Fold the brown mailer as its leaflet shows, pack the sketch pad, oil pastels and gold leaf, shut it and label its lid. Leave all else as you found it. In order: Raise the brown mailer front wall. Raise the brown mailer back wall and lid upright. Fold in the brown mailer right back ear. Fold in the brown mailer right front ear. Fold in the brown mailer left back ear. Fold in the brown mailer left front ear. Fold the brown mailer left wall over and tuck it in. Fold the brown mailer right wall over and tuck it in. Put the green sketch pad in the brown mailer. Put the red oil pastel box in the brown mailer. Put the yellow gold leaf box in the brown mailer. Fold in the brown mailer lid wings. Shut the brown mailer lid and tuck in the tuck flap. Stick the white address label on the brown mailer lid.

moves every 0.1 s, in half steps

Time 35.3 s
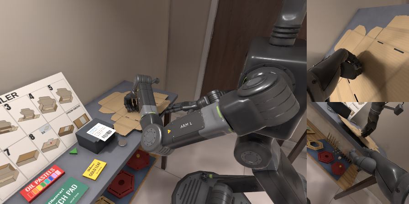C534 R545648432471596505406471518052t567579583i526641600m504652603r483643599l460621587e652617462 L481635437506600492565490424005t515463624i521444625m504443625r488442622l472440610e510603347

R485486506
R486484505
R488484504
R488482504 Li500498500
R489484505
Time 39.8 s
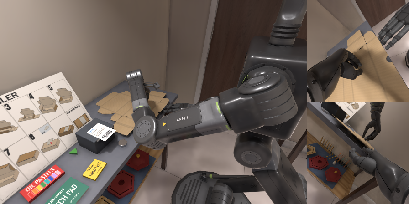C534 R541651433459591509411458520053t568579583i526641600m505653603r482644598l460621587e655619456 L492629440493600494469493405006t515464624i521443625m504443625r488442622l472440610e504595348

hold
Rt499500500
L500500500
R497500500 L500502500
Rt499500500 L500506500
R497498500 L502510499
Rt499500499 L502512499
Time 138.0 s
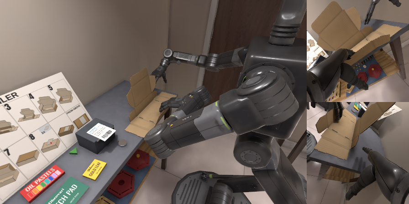C534 R515634507498600497434496425096t516472616i526641600m505654602r482645598l460621587e598586495 L531636430484598513585520451096t515512623i521394624m504394625r487393621l472397603e513605349

L515500489
hold
hold
L495498496500502500500
L486498495
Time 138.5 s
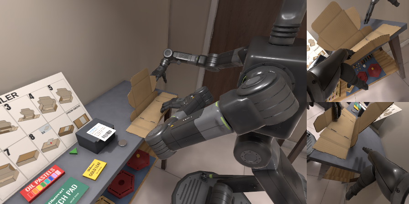C534 R515634507498600497434496425096t516472616i526641600m505654602r482645598l460621587e598586495 L533636429484598513585520451096t515512623i521394624m504394625r487393621l472395602e513606349

L475496493500506500500
L468496493502508499500
L466496490502508499500
L466498490500508500500
L466498490500508500500e476480473
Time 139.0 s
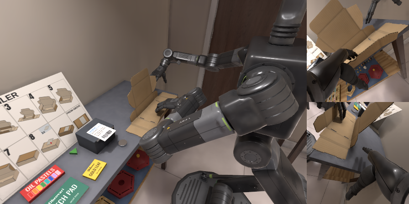C534 R515634507498600497434496425096t516472616i526641600m505654602r482645598l460621587e598586495 L525636428485598514582520446096t515512623i521394624m504394625r487393621l472395602e509603342

L467496492501508502500
L473496490
L480498492500504500500
L489498495
hold
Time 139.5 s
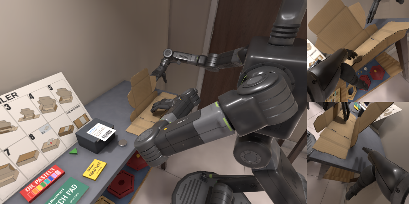C534 R515634507498600497434496425096t516472616i526641600m505654602r482645598l460621587e599586496 L520636427486598514580520443096t515512623i521394624m504394625r487393621l472395602e505600338

hold
hold
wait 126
Rt511503502i501504494m500497503r501497503l500501499
Rt517512505m499489511r503488512l504492508
Rt519519506i501504494m499487512r504488512l505493507
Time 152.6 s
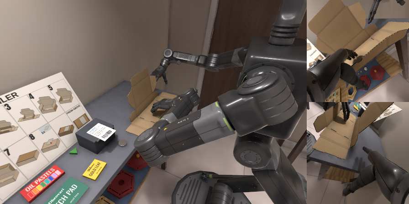C534 R515634507498600497434496425096t529480620i527643598m504646610r484637606l463617592e599586496 L520636427486598514580520443096t515512623i521394624m504394625r487393621l472395602e505600338

Rt517523504i501504495m499486511r502487511l502494506
Rt513532504m499485510r500486510l498488508
Rt507541502i500502497m498485509r497485509l491486508
Rt503541499m498484508r495484508l491486507
Rt500537495m500484507r496484507l493485505
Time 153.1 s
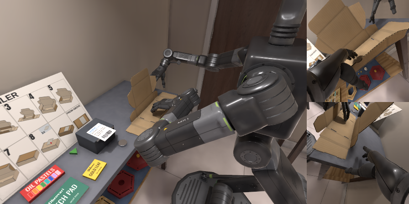C534 R515634507498600497434496425083t545534624i527644597m502621625r481614621l455599603e599586496 L520636427486598514580520443096t515512623i521394624m504394625r487393621l472395602e505600338

Rt499524494i500502497m502483506r499484505l499487504
Rt499514495m502483504r501484504l502488503
Rt498506497m501483503r502484503l504489502
Rt506503495m501483502r502484502l503488502
Rt517507488m500483501r502484501l503487501
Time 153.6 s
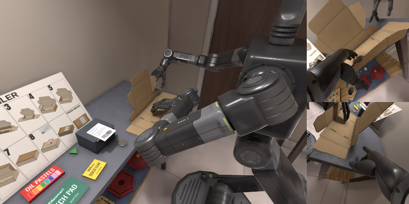C534 R515634507498600497434496425048t548555616i527644597m504593632r483587627l459578608e599586496 L520636427486598514580520443096t515512623i521394624m504394625r487393621l472395602e505600338

Rt518509487m500483500r502484500l504487500
Rt515510485m500483498r502484499l505488499
R502496496t512511484m501484497r502484498l505488498
Rt508510485m501484496r502484496l504488497
Rt503508489m500484495r502485495l504488497
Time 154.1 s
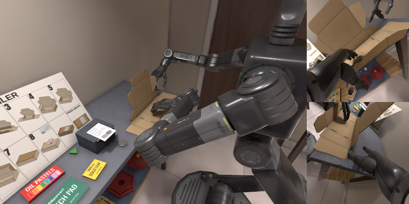C534 R515634507498600497434496425017t571572591i527644597m505565628r486560624l466557606e599586496 L520636427486598514580520443096t515512623i521394624m504394625r487393621l472395602e505600338

Rt500506492m500485494r502485494l504489496
Rt497505494m500486493r502486493l504489495
Rm500486492r502487492l504490494
Rt497502498m500487491r502487492l504490494
Rm501488491r502488491l504491493
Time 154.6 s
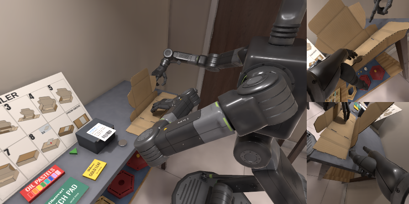C534 R515634507498600497434496425000t568579583i527644597m505542615r490537612l473540597e599586496 L520636427486598514580520443096t515512623i521394624m504394625r487393621l472395602e505600338

Rm500489490r502489490l503491492
Rm500490489r502490489l503492492
Rm500490489r501492490l503493491
Rm500493490r501495492l503494491
Rt499500499m500496492r500497493l502496492
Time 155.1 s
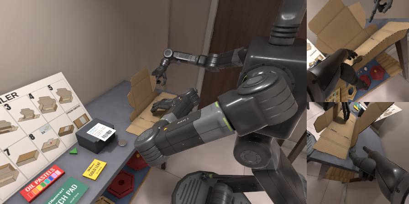C534 R515634507498600497434496425000t567579583i527644597m505527599r492524597l478528584e599586496 L520636427486598514580520443096t515512623i521394624m504394625r487393621l472395602e505600337

Rm500499494r500499494l501498494
Rt498499502m500500495r500499495l500499495
Rt499499503m500500495r500500495l499499495
Rm500500495r500500495l499500495
Rt499499502m500500495r500500495l499500496
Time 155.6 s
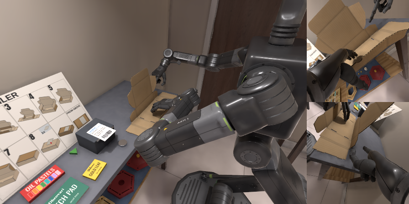C534 R515634507498600497434496425000t565578585i527644597m505526589r492523587l477526574e599586496 L520636427486598514580520443096t515512623i521394624m504394625r487393621l472395602e505600337

Rt499499502m500501495r500500495l499501496
Rt499499502m500501495r500501495l499501496
Rt499499502m500501496r500501496l500501496
Rt498499502m500501496r500501496l500501496
Rt498499502m500502496r500501496l500501496
Rt498499502m500502496r500501496l500502496
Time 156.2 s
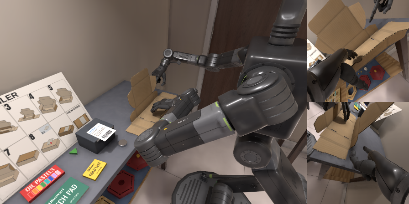C534 R515634507498600497434496425000t562576589i527644597m505528580r492524578l476527566e599586496 L520636427486598514580520443096t515512623i521394624m504394625r487393621l472395602e505600337

Rt498499502m500502496r500501496l500502496
Rm500502496r500502496l500502497
Rt498499502m500502496r500502496l500502497
Rt498499502m500502496r500502496l500502497
Rt498499502m500502496r499502496l500502497
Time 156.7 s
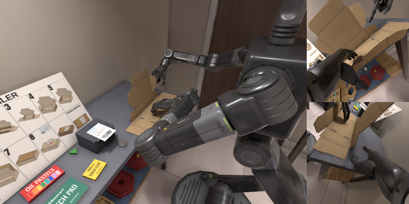C534 R515634507498600497434496425000t559575592i527644597m505532574r492527571l476531560e599586496 L520636427486598514580520443096t515512623i521394624m504394625r487393621l472395602e505600337

Rt498499502m500502496r499502496l500503497
Rt498500501m500503496r500502496l500503497
Rt498500501m500503497r500503496l500503497
Rm500503497r500503497l500503497
Rm500503497r499503497
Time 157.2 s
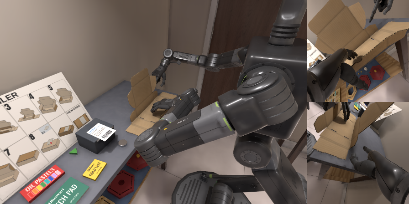C534 R515634507498600497434496425001t556574594i527644597m505536567r491531565l476536555e599586496 L520636427486598514580520443096t515512623i521394624m504394625r487393621l472395602e505600337

Rt501500499m500503497r499503497
Rm500503498r500503497
Rr500503497
Rr500503497
Rt498500502
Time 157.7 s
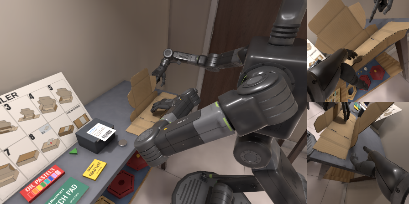C534 R515634507498600497434496425003t557574593i527644596m505540564r490536560l476537554e599586496 L520636427486598514580520443096t515512623i521394624m504394625r487393621l472395602e505600337

hold
hold
Rt499499501
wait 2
Rt500500499
Rt501501499
Rt501501499
hold
Rt501500499
Rt501500499
Rt501500499
Rt501500499
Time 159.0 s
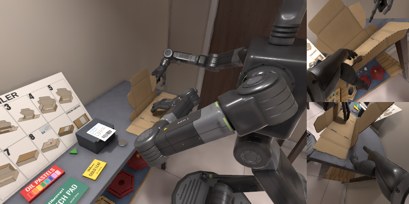C534 R515634507498600497434496425003t557574594i527644596m505540564r490537559l476537554e599586496 L520636427486598514580520443096t515512623i521394624m504394625r487393621l472395602e505600337

Rt499500500
Rt498500502
hold
Rt498499502
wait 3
R501500494t500500499 L500506497
R505504489t501501499 L502514496
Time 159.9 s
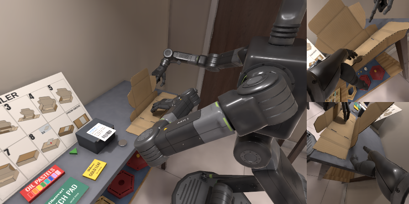C534 R515634507498600497434496425004t554573596i527645596m505540564r490537559l476537554e599587496 L520636427486598514580520443096t515512623i521394624m504394625r487393621l472395602e505600337

R508510484500502500500 L501520494
R510514480t501501499 L501518494
R509516479t501500499
R509518479498502501500t501500499
R509516481t501500499 L499506498
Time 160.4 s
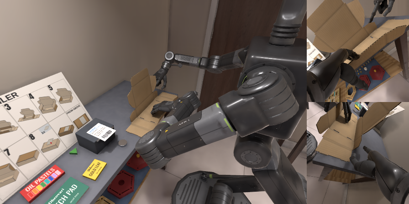C534 R517637503497600497433496426003t556574594i527645596m505540564r490537559l476537554e603589495 L520639426485598515580521443096t515512623i521394624m504393625r487393621l472395602e506601336

R511516482498502501500t501500499
R513508483t501500499
R518504487 Lm500501501
R520496490
R523496494t498500502
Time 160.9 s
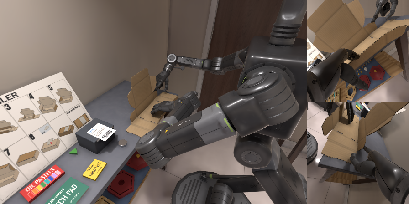C534 R521640500497600496432495427003t557574593i527645596m505540564r490537559l476537554e608592495 L520639426485598515580522443096t515512623i521394624m504393625r487393621l472395602e506601336

R524494492500502500500
R523494488
R523492484500504500500t498499501i501504494
R521492482t499499501i502504494 Lm500502501
R521494478498502501500i503504494
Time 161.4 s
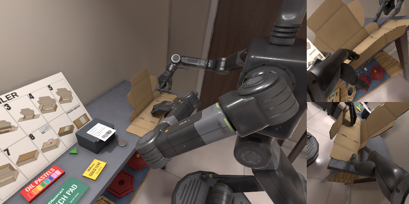C534 R526638497497600497430495428005t554573596i526646593m505540564r490537559l476537554e615592496 L520639426484598515579522443096t515512623i521394624m504393625r487393621l472395602e506601336

R518496474498502501500i504504494
R516496474497502502500t501501499i504504494 Lm500502502
R514496475498502501500i504503494
R511494475498504501500i502502497
R510496470500504500500t501500499i501501498
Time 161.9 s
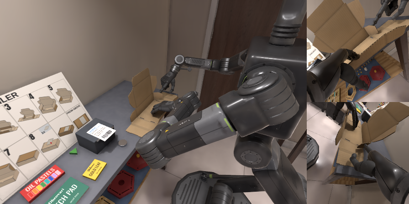C534 R530638492495600495429493430006t555574595i529649589m505540564r490537559l476537554e622592496 L520639426484598515579522443096t515512623i521394624m504393626r487393621l472395602e506601336

R507494468500506500500t501500499i499501499e522494504
R503496466500506500500t501500499i498500500
R500496470500508500500t501500499i498499502
R499498468500510500500t501500499i498496505
R498500470500512500500t501500499i500494508 L498506497m500502500
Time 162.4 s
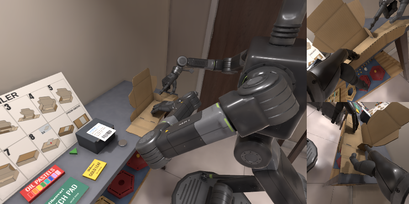C534 R531637485495600495424493435005t556574593i526648592m505540564r490537559l476537554e626592497 L520639426484598516579522443096t515512623i521394624m504393626r487393621l472395602e506601336

R495502466500512503500i501493508
R494502467500512503500t500500501i503492509 Lm500503500
R492502469500512503500t498500502i503494506
R488500474498512501500i503499501
R485500476498512501500t498500502i502505494
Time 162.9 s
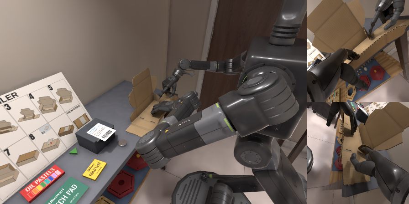C534 R530638478493600495418492443000t555574595i528637604m505540564r490537559l476537554e628593495 L520639426485598515579522443096t515512623i521394624m504393625r487393621l472395602e506601336

R480500480500512500500t498499501i500508491 Lm500503501
R482500481500510500500t499499501i497509490
R483500487500508500500i495509488
R489500491500506500500i494506491
R492500496t501501499i496504494
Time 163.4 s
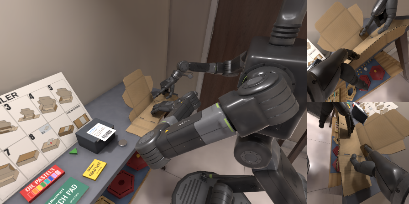C534 R526638474493600495414491450006t554573596i524649590m505540564r490537559l476537554e626595494 L520639426485598515579521443096t515512623i521394624m504393625r487393621l472395602e506601336

Ri500504494
Ri505502496
Rt501500499i509498503 Lm500504501
Rt501500499i511495506
Rt501500499i508495506 Lm500504502
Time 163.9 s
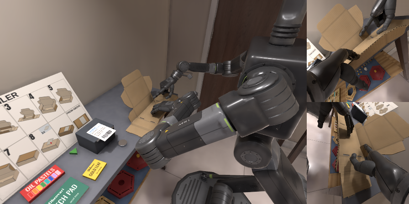C534 R526638474492600495414491450005t555574594i532648590m505540564r490537559l476537554e626595494 L520639426485598515579522443096t515512623i521394624m504393625r487393621l472395602e506601336

Rt501500499i501493509
R499502498t501500499i492490512
Rt501500499i487491510
Ri488495505
Rt500500501i489502497 Lm499504501
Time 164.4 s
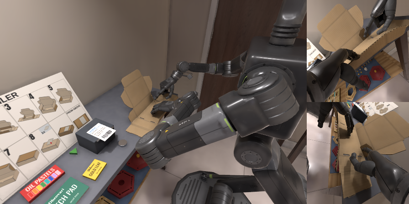C534 R526639474492600495414491450000t557574593i523636604m505540564r490537559l476537554e626596494 L520639426484598515579522443096t515512623i521394624m504393626r487393621l472395602e506601336

Rt498500502i494508491
Ri501509490
Rt498500502i510509489
Ri513507490
Ri512504494
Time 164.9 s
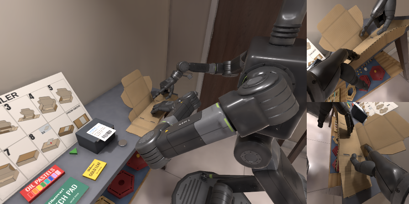C534 R526639474492600495414491450005t554574596i528648590m505540564r490537559l476537554e626596494 L520639426484598516579522443096t515512623i521394624m504394626r487393621l472395602e506601336

Ri510498502
Ri504492511 Lm500504500
Rt501500499i495490513
Ri487491512
R500498500t501500499i488496505
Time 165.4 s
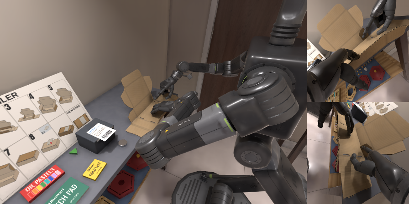C534 R525639474492600495414491450001t555574595i530640601m505540564r490537559l476537554e626596494 L520639426485598515579522443096t515512623i521394624m504394625r487393621l472395602e506601336

Rt501500499i489502496
Rt501500499i491505494
Rt501500499i496505494
Rt501500499i505505495
Rt501500499i512504495
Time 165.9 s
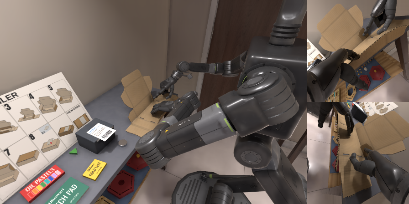C534 R526639474492600495414491450002t556574594i520642599m505540564r490537559l476537554e626596494 L520639426485598515579521443096t515512623i521394624m504394625r487393621l472395602e506601336

Rt501500499i512504495 Lm500504502
Rt500500501i512503495
Rt498500502i509503494
Ri502504494
Rt498499501i492505494
